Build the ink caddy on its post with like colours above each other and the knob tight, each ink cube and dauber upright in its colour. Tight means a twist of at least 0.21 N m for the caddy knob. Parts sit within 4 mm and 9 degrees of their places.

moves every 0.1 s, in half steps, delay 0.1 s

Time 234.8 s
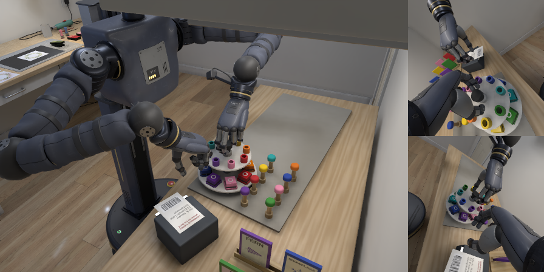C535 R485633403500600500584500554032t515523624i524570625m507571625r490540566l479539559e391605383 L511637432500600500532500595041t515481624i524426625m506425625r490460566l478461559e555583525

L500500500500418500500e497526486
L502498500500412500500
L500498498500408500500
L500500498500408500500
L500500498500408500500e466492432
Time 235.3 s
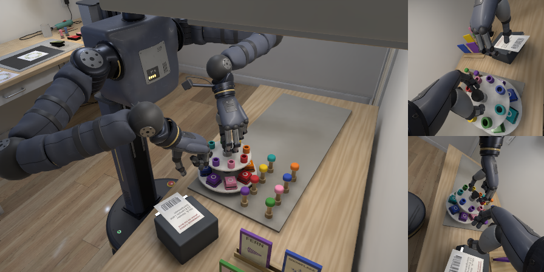C535 R485633403500600500584500554032t515523624i524570625m507571625r490540566l479539559e391605383 L511637432499600500455500589041t515481624i524426625m506425625r490460566l478461559e552586517

L502500500502408500500e458486425
L500500500504408499500e451482423
L498500500502408500500e448486428
L498500502502414498500e448484436
L502498500504422499500e453488445
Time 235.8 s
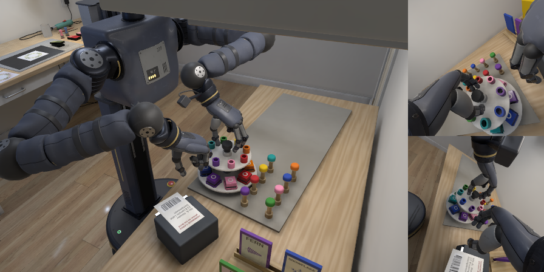C535 R485633402500600500584500554032t515523624i524570625m507571625r490540566l479539559e391606383 L511637432500600499404500527041t515481624i524426625m506425625r490460566l478461559e540582499

L502498500502434500500e462498458
L500502502502450500500
L498502500502466500500
L500500500502480500500
L500500500500492500500
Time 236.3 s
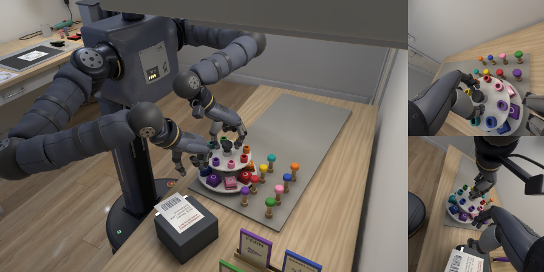C535 R485633402500600500584500554032t515523624i524570625m507571625r490540566l479539559e391605383 L511637432500600500401500486041t515481624i524426625m506425625r490460566l478461559e533583492

hold
L500500500500500500500
hold
hold
Lt500495500i500505500m500505500
L500500502
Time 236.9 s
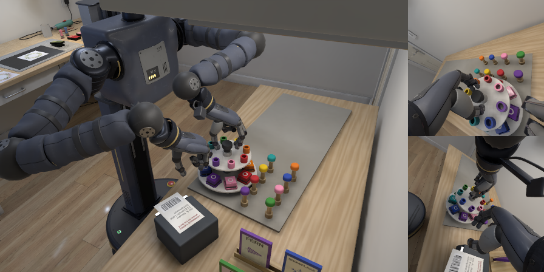C535 R485633402500600500584500554032t515523624i524570625m507571625r490540566l479539559e391605383 L511637431500600500401500485039t515480624i524427625m506426625r490460566l478461559e533583492

Li500505500m500505500
Lt500496500i500505500m500505500
L500502500t500496500i500505500m500505500
Lt500501500i500505500m500505500
Lt500499500i500501500m500501500
Lt501491498i499504499m500503498r500500499
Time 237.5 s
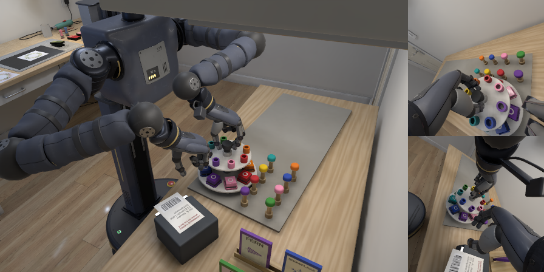C535 R486633402500600500584500554032t515523624i524570625m507571625r490540566l479539559e391605383 L511637432500600500401500485028t515477624i524434626m506434626r490460566l478461559e533584492

Lt502483496i499507498m500506497r500500497l501500497
L500500500t502478494i498509497m500509496
Lt502480495r500500497
Li498510497m500510497r500500497l501500498
Li499510497l500500498
L500500502500504500500t502480494r500500497l500500498
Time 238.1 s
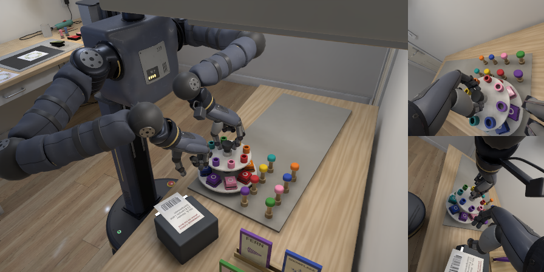C535 R485633402500600500584500554032t515523624i524570625m507571625r490540566l479539559e391605383 L511637432500600500401500485024t515474624i523435625m506435625r490460561l479461556e533584492

L500500502500512500500l500500498
L500500502500522500500r500499497l500499498
L500500502500530500500
L500500500500540500500
L500500500500550500500t500480494r499499498l500499499
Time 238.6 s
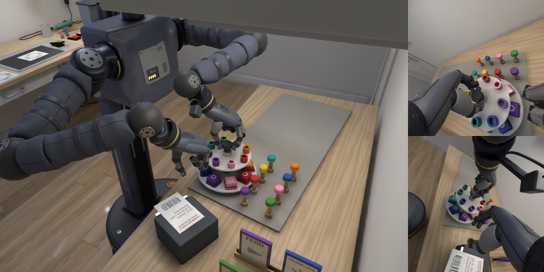C535 R485633402500600500584500554032t515523624i524570625m507571625r490540566l479539559e391605383 L511637432500600500400500503024t516474624i524435625m507435625r490459558l479460553e537582495

L500500502500556500500e528484534
L500500502500556500500e532484540
L500500502500558500500r500498499l500499499e532488542
L498500502500558500500e533494544
L498498502498558500500e531498546
